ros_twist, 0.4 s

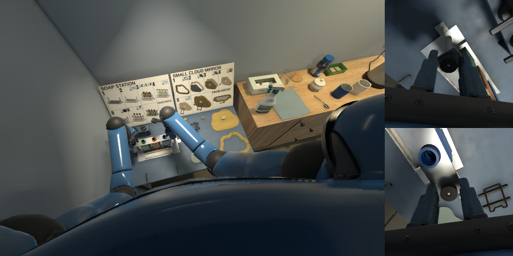R 484 4 122, 0 0 -100, 96 -28 0, 34. L 484 235 122, 0 0 -100, 69 -73 0, 34. Base. Camera 92 -15 951, 44 -11 -89, -24 -97 0

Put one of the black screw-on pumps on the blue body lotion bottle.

right_twist: {linear: {x: -0.002, y: -0.003, z: 0.058}, angular: {x: -0.01, y: -0.04, z: 0.12}}
right_gripper: {position: 0.034}
left_twist: {linear: {x: 0.003, y: -0.001, z: 0.063}, angular: {x: 0.00, y: 0.00, z: 0.20}}
left_gripper: {position: 0.034}
cmd_vel: {linear: {x: 0.000, y: 0.000}, angular: {z: 0.000}}
